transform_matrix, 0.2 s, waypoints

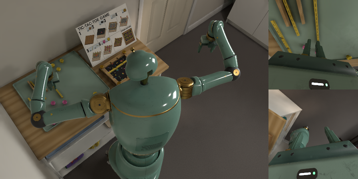R 405 -509 204, 0 0 -100, -17 -99 0, 75. L 382 508 90, 1 0 -100, 12 -99 0, 17. Base. Camera -499 257 1386, 50 -17 -85, -23 -97 5
right matrix: 0.986 -0.170 0.004 0.405 -0.170 -0.986 0.001 -0.509 0.004 -0.002 -1.000 0.204; gripper: 0.075
left matrix: 0.993 0.117 0.006 0.382 0.117 -0.993 -0.003 0.508 0.006 0.004 -1.000 0.090; gripper: 0.017
base: 0.000 0.000 0.000

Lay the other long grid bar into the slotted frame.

right matrix: 0.986 -0.169 0.002 0.405 -0.169 -0.986 -0.001 -0.510 0.002 0.000 -1.000 0.203
left matrix: 0.969 0.247 -0.002 0.350 0.247 -0.969 0.002 0.550 -0.002 -0.002 -1.000 0.086
